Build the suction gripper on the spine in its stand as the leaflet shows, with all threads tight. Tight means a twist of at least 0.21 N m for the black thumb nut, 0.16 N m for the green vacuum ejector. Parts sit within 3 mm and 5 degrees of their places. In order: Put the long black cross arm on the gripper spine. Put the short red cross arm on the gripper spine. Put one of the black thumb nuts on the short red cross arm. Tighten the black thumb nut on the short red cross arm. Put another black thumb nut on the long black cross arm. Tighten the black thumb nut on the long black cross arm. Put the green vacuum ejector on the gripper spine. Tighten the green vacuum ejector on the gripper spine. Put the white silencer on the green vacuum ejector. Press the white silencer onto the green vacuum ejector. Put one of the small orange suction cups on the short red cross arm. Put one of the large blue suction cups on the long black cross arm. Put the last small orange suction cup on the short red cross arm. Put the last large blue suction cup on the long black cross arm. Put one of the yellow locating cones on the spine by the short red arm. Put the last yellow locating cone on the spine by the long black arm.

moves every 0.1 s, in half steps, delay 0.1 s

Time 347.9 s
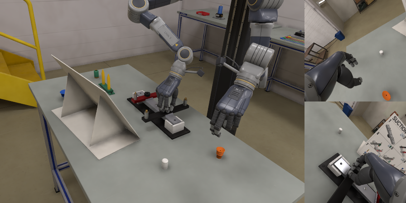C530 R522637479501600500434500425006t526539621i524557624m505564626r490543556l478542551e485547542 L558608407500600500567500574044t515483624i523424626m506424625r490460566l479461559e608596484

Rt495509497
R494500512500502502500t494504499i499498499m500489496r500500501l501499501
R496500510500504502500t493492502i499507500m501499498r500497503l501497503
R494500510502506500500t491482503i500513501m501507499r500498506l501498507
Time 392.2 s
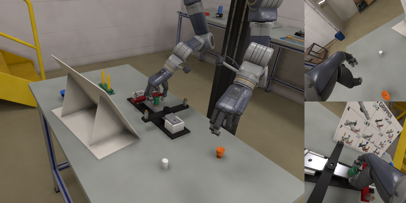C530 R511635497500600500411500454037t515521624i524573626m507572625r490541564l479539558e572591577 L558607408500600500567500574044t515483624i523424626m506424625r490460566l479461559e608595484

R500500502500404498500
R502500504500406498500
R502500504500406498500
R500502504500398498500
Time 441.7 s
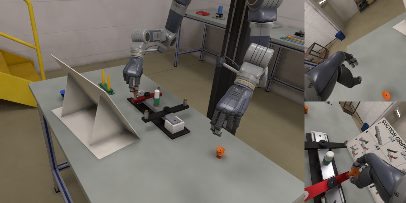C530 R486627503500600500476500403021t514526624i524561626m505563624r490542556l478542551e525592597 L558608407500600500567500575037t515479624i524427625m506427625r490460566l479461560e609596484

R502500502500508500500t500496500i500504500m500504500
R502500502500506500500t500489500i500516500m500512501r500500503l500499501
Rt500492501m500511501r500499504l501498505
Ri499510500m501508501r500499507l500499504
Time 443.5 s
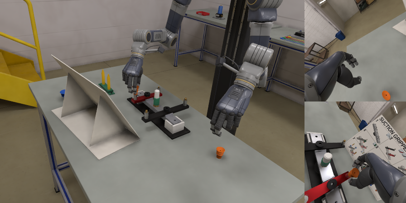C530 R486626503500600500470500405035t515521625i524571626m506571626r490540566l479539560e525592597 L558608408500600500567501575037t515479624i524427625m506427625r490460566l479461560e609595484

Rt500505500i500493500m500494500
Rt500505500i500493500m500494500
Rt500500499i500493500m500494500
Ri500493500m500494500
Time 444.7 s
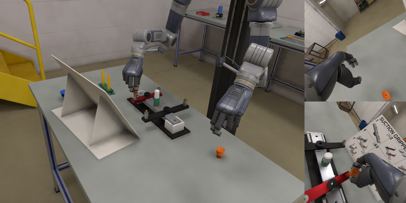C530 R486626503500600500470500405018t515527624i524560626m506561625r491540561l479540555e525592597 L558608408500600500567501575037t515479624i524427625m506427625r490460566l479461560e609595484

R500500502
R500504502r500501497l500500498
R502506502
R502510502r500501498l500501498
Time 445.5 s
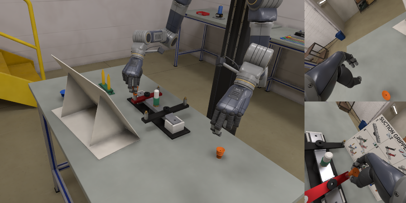C530 R486627503500600499470499405018t515528624i524560626m506561625r490542557l478542552e525592597 L558608408500600500567501575037t515479624i524427625m506427625r490460566l479461560e609595484

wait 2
R504502502t502513497i499493498m500494498
R504498502t501500500i500499500m500499500
R504498502500506500500t500499500i500502500m500501500
R502500502500510500500t500498500i500503500m500503500
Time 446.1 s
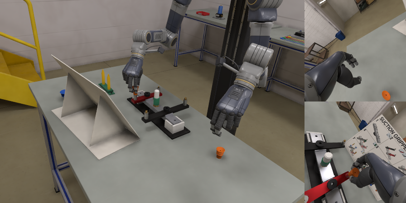C530 R486627503500600500469500405021t515525625i524560626m506562625r490542556l478542551e526593596 L558608408500600500567501575037t515479624i524427625m506427625r490460566l479461560e609596484

R502500502500508500500t500498500i500504500m500504500
R502500502500506500500t500494500i500511500m500509500r500499502l500499501
Rt500488500i500515500m500513500r500497503l501497503
Rt500492500m500511500r500499506l501498505
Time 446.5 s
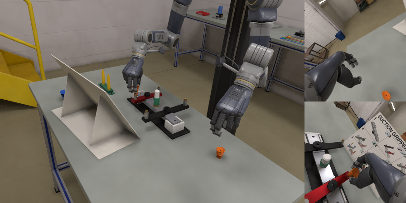C530 R486627503500600500464500407029t515522625i524566626m506567625r490542557l478541551e528593596 L558608407500600500567501575037t515479624i524427625m506427625r490460566l479461560e609595484

Rt500497500r500500504l501499503
Rr500499503l500500502
R502496502t500499500i500502500m500502500r500500502l500500502
R502476502t500490500i500510500m500510500r500500502
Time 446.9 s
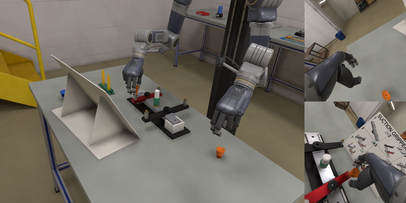C530 R486627503500600500464500407048t515515625i524578626m506578625r490540562l479539556e528593596 L558608408500600500567501575037t515479624i524427625m506427625r490460566l479461560e609595484

R496456506t500489500i500511500m500511500r500500502l500500502
R467456525500506500500i500508499r500500502
R439468546500510500500l500500502
R418482560500516500500r500500501e473486525
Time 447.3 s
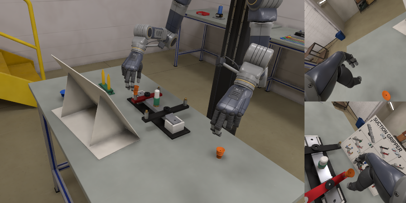C530 R481619506500600500461500408069t515505625i524589626m506589625r490540565l478539558e523592597 L558608407500600500567501575037t515479624i524427625m506427625r490460566l479461560e609595484

R412494564500520500500
R410502568500524500500
R410504568500528500500
R410504568500530500500
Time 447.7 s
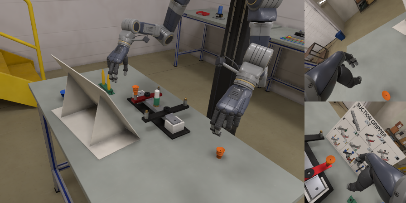C530 R462618520500600500447500415070t515504625i524589625m506589625r490540566l478539559e519589602 L558608408500600500567501575037t515479624i524427625m506427625r490460566l479461560e609595484

R408502568500532500500e474484517
R408502568500532502500e470482517
R408502568500532502500
R410502566500532500500
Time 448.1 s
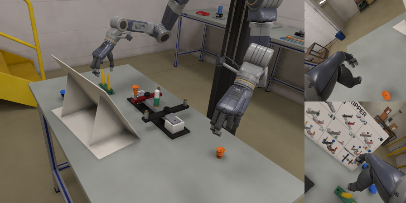C530 R444619532501600500431500428070t515504625i524589625m506589625r490540566l478539559e515587604 L558608408500600500567501575037t515479624i524427625m506427625r490460566l479461560e609596484

R412500564500532500500
R410502562500532502500
R410506564502530502500e458472505
R412514566502526502500e456468505
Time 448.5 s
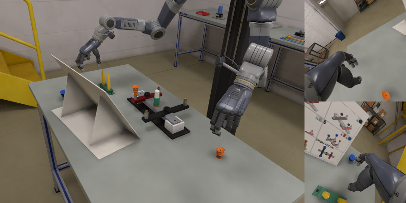C530 R421620548501600500414501449070t515504625i524590625m506589625r490540566l478539559e505581606 L558608408500600500567501575037t515479624i524427625m506427625r490460566l479461560e609596484

R414522566500524502500
R422538558500522502500
R437552548500518502500
R461554531500510502500
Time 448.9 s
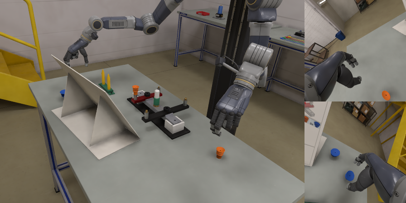C530 R402626561501600500406501465070t515504625i524590625m506589625r490540566l478539560e496575604 L558608408500600499567501575037t515479624i524427625m506427625r490460566l479461560e609596484

R486546516
R498526506502502502500
hold
R504500498
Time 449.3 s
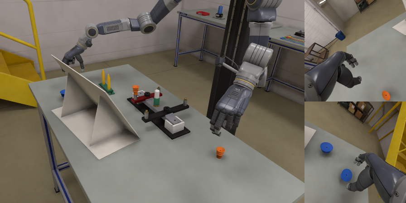C530 R398634564501600500405500468070t515504625i524590625m506589625r490540566l478539560e495574602 L558608408500600500567501575037t515479624i524427625m506427625r490460566l479461560e609596484

hold
L502500500
hold
hold
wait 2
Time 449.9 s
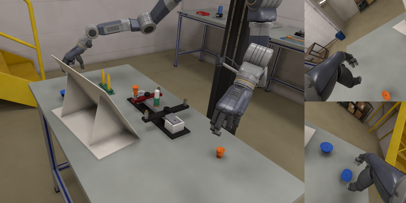C530 R398635564500600500405500468070t515504625i524590625m506589625r490540566l478539560e495575602 L558608408500600500567501575037t515479624i524427625m506427625r490460566l479461560e609596484

hold
R504496500
hold
R502498500
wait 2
R506518500
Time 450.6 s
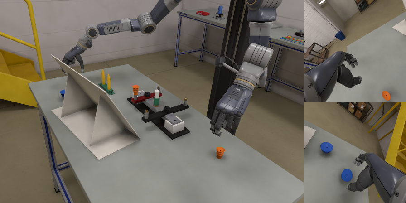C530 R398634564500600500405500468070t515504625i524590625m506589625r490540566l478539560e495575602 L558608408500600500567501575037t515479624i524427625m506427625r490460566l479461560e609596484

R510538498
R510550496500498500500
R506550496
R504542498
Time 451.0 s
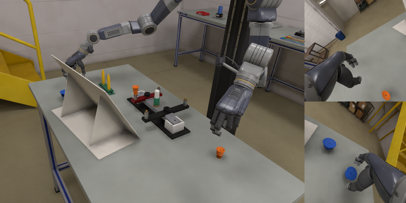C530 R400645563501600500405501468070t515504625i524590625m506589625r490540566l478539560e496576599 L558608408500600500567501575037t515479624i524427625m506427625r490460566l479461560e609596484

R502528500
R500514502
hold
hold
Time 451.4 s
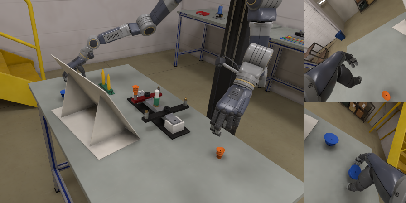C530 R399649563500600500405500467070t515504625i524590625m506589625r490540566l478539560e495576597 L558608408500600500567501575037t515479624i524427625m506427625r490460566l479461560e609596484

hold
R504498500t500504500i500494500m500495500
hold
Rt500504500i500494500m500495500
Rt500504500i500494500m500495500
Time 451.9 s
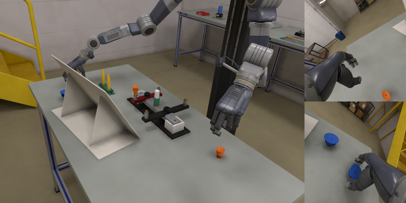C530 R400649563500600500405500468061t515507625i524584625m506584625r490540566l478539560e495576597 L558608408500600500567501575037t515479624i524427625m506427625r490460566l479461560e609596484

Rt500504500i500495500m500495500
Rt500504500i500495500m500495500
Rt500504500i500495500m500495500
Rt500504500i500495500m500495500
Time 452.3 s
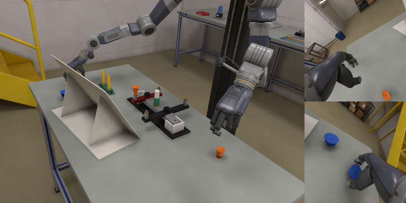C530 R400649563500600500405500468051t515512625i524578625m506579626r490540566l478539560e495576597 L558608408500600500567501575037t515479624i524427625m506427625r490460566l479461560e609596484

Rt500504500i500495500m500495500
Rt500504500i500495500m500495500
Rt500505500i500496500m500495500
Rt500505500i500495500m500495500
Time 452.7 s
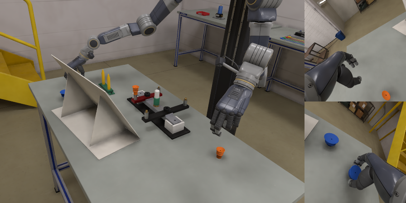C530 R400649563500600500405500468040t515516625i524571625m506572626r490540566l478539560e495576597 L558608408500600500567501575037t515479624i524427625m506427625r490460566l479461560e609596484

Rt501500500i500495500m500499500
Rt501506499i499498500m500497499
Rt501518496i499494498m500492497r500501498l501500498
Rt502529493i498489497m500487495r500500497
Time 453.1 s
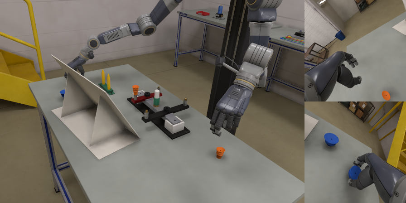C530 R400649563500600500405500468035t515519624i524569625m506570625r490540565l479539559e495576597 L558608408500600500567501575037t515479624i524427625m506427625r490460566l479461560e609596484

Rt502530492i498487496m500485494l501501497
Rt502529492i498485496m500484494r500500497
Rm499483494r500500497l501500498
Rt502529491l500500498
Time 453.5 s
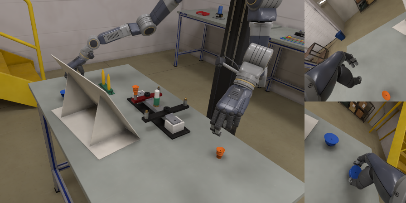C530 R400649563500600500405500468033t515521624i524567625m506570625r491540561l479540556e495576597 L558608408500600500567501575037t515479624i524427625m506427625r490460566l479461560e609596484

Rm499484494r499500497l500500498
R504486500
R504464502r500501497l500501498e504498518
R506438498498498500500e505496528
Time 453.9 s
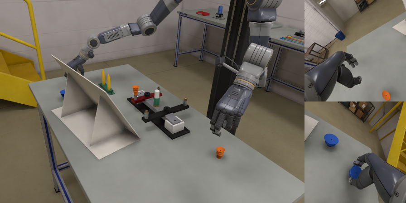C530 R400646563500600500405500468032t515521624i524568625m505569625r490540558l479540553e496576599 L558608408500600500567500575037t515479624i524427625m506427625r490460566l479461560e609596484

R510414492498492500500
R518402482500486500500r499501499l500501498
R531402473500482500500
R545414457500480500500
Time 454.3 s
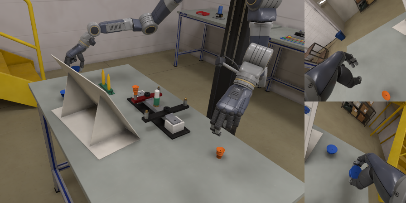C530 R403626560500600500409499459032t515521624i524568625m505569625r490541557l478542551e498576605 L558608408500600500567501575037t515479624i524427625m506427625r490460566l479461560e609596484

R560430444500478498500r500502499
R572448432500476498500e512506504
R578466428500476498500e514510502
R580480424500474498500e514512494
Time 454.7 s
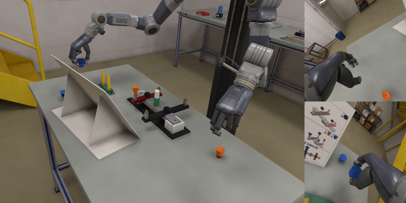C530 R418614546500600500417500444032t515521624i524568625m505569625r490543556l478542551e501578606 L558608408500600500567500575037t515479624i524427625m506427625r490460566l479461560e609596484

R578490420500472498500e512514486
R578494418500472500500e508512484
R582496420500472500500e508512484
R582496424498472498500e506510484
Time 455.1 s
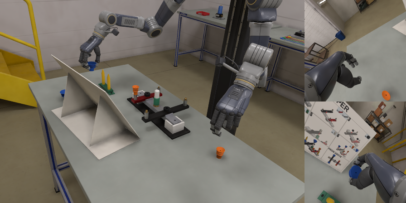C530 R435613529500600500430500428032t515521624i524568625m505569625r490543556l478542551e504581603 L558608408500600500567500575037t515479624i524427625m506427625r490460566l479461560e609596484

R580496426498470498500e500506482
R580494424500470500500e495504480
R580494424500472500500e491502476
R580496424500472500500e489500474
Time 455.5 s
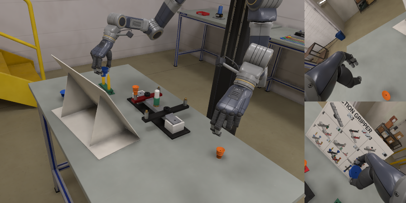C530 R452612512500600500447500415032t515521624i524568625m505569625r490543556l478542551e504582599 L558608408500600500567501575037t515479624i524427625m506427625r490460566l479461560e609596484

R578498424500472500500e485498470
R578498424498474500500e483496466
R578496424498474500500
R578494426498474500500
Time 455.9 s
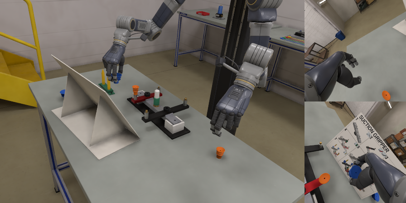C530 R470612495500600500466500406032t515521624i524568625m505569625r490543556l478542551e500582592 L558608408500600500567501575037t515479624i524427625m506427625r490460566l479461560e609596484

R576496426500476498500t501529491
R574498426500478500500
R576502426498480500500e480486443
R578508428498484500500e486486444
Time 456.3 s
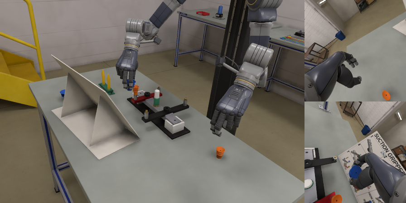C530 R484611481500600500481500402032t514521624i524567625m505570625r490543556l478542551e497580583 L558608407500600500567501575037t515479624i524427625m506427625r490460566l479461560e609596484

R576512432498486500500
R564518444500488500500
R541524463
R518520482
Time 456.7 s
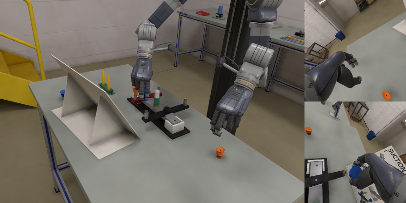C530 R499616467500600501491501400032t514521624i524567625m505570625r490543556l478542551e496578569 L558608407500600500567500575037t515479624i524427625m506427625r490460566l479461560e609595484

R508510496
R502502504498500500500
R500498504
hold
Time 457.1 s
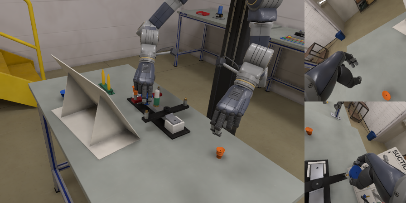C530 R500617466500600500491500400032t514521624i524567625m505570625r490543556l478542551e497578569 L558608408500600500567501575037t515479624i524427625m506427625r490460566l479461560e609595484

hold
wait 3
R500500504
hold
R500498504
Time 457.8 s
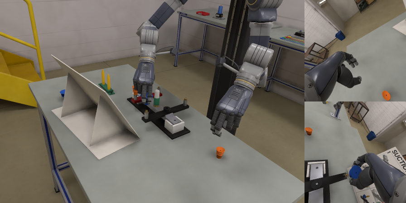C530 R500617466500600500491500400032t514521624i524567625m505570625r490543556l478542551e497578569 L558608407500600500567500575037t515479624i524427625m506427625r490460566l479461560e609595484

hold
hold
R504514502
R506528500502500500500
R506530500
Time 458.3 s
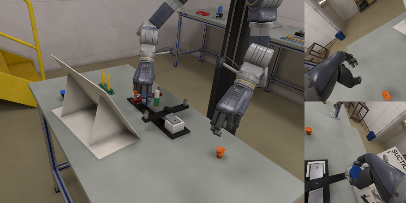C530 R500619466500600500491500400032t514521624i524567625m505570625r490543556l478542551e498579569 L558608407500600500567501575037t515479624i524427625m506427625r490460566l479461560e609596484

R504524500502500500500
R504518502
R502512502
R502506504
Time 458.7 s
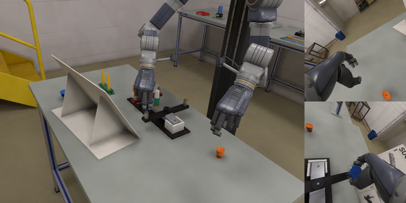C530 R501624466500600502491502400032t514521624i524567625m505570625r490543556l478542551e499580569 L558608407500600500567500575037t515479624i524427625m506427625r490460566l479461560e609595484

R502502504
hold
hold
R500498504
R498494502
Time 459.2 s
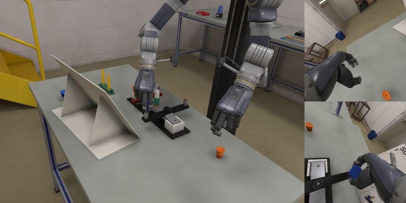C530 R501625466500600501491501400032t514521624i524567625m505570625r490543556l478542551e499580569 L558608407500600500567501575037t515479624i524427625m506427625r490460566l479461560e609595484

R496494502
R496496500
hold
R502498500
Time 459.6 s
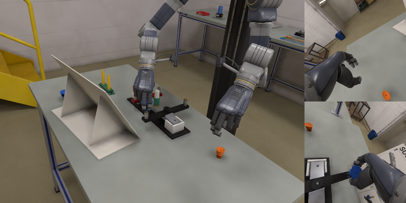C530 R500624465500600502491502400032t514521624i524567625m505570625r490543556l478542551e499580569 L558608407500600500567500575037t515479624i524427625m506427625r490460566l479461560e609595484

hold
R504498502t504529492m500485495
hold
R502500504
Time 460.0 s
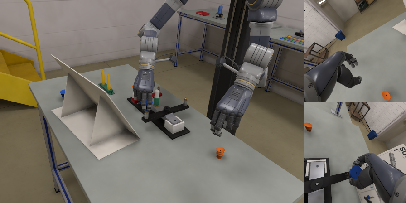C530 R501624465500600502491502400032t514521624i524567625m505570625r490543556l478542551e499580568 L558608407500600500567501575037t515479624i524427625m506427625r490460566l479461560e609595484

R500500506
R500498506
hold
R500498504
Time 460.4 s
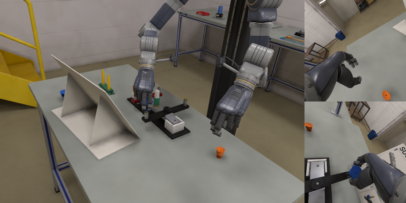C530 R500624466500600502491502400032t515521624i524567625m505569625r490543556l478542551e499580569 L558608407500600500567501575037t515479624i524427625m506427625r490460566l479461560e609595484

hold
R498500502
hold
R500498500
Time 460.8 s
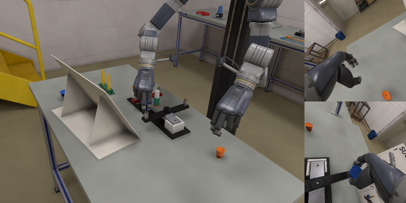C530 R500624466500600502491502400032t515521624i524567625m505569625r490543556l478542551e499580569 L558608407500600500567501575037t515479624i524427625m506427625r490460566l479461560e609595484

R502500500
hold
hold
R502500504
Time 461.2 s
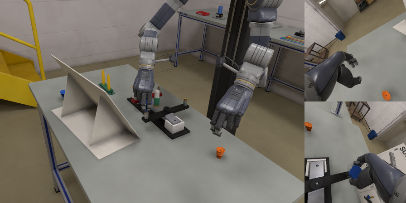C530 R500625465500600502491502400032t515521624i524567625m505569625r490543556l478542551e499580569 L558608407500600500567501575037t515479624i524427625m506427625r490460566l479461560e609595484

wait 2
R502504502t502529491i498486495
R500510502
R500514502
R500514502
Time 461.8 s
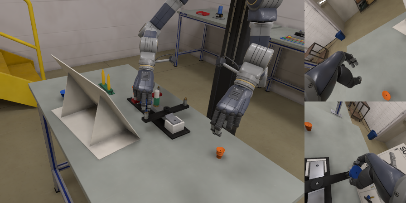C530 R500626465500600501490501400031t514522624i524567625m505569625r490543556l478542551e499580569 L558608407500600500567501575037t515479624i524427625m506427625r490460566l479461560e609595484

R502512502
hold
hold
hold
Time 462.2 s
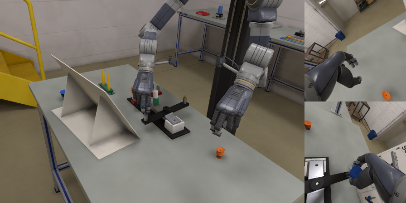C530 R500627465500600501490501400031t514522624i524567625m505569625r490543556l478542551e499580569 L558608407500600500567500575037t515479624i524427625m506427625r490460566l479461560e609595484

R504500504t501515497i499493498m500492498
R504496504t500499500i500499500m500499500
R502498504500504500500t500499500i500501500m500501500
R502500502500510500500t500498500i500503500m500503500e498500500
R502498502500510500500t500496500i500505500m500505500
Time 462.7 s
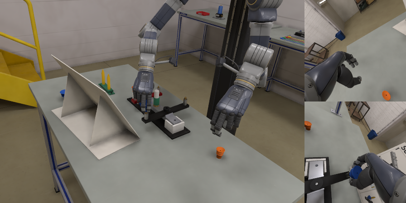C530 R500627465500600501489501401033t514520624i524567625m505570625r490543556l478542551e500580569 L558608407500600500567501575037t515479624i524427625m506427625r490460566l479461560e609596484

R502498504500506500500t500493500i500509500m500508500r500499502l500499501
Rt501487500i500516501m500514500r500497503l501498505
Rt501490500r500498506l500499504
R500498502t501494500i500508500m501507500r500499504l501498504
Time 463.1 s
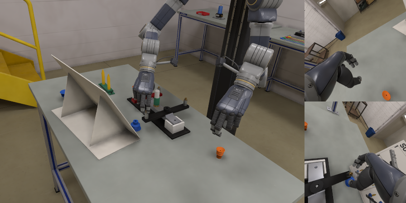C530 R500627465500600501484501401051t514512624i524578625m505580626r490541558l478540552e500581569 L558608407500600500567501575037t515479624i524427625m506427625r490460566l479461560e609596484

Ri500503500l500499504
Rr500500502l501499504
R500494504498500500500r500500502l500500503
R498490506r500500502
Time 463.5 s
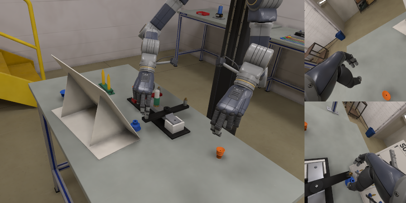C530 R500627465500600501484501401065t515506624i524587626m506587626r490540563l479539559e500581569 L558608407500600500567501575037t515479624i524427625m506427625r490460566l479461560e609596484

R500492506498500500500r500500502
Rr500500502
hold
R500500502r500500501
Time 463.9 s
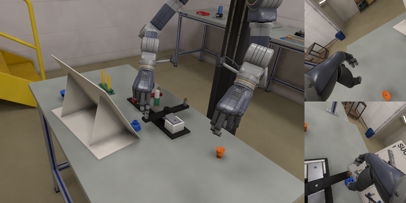C530 R500625466500600500484500401065t515506624i524587626m506587626r490540565l478539560e500581570 L558608407500600500567501575037t515479624i524427625m506427625r490460566l479461560e609596484

Rt500504500i500497500m500496500
Rt500505500i500496500m500495500
Rt500505500i500496500m500495500
Rt500505500i500496500m500495500
Rt500504500i500495500m500495500
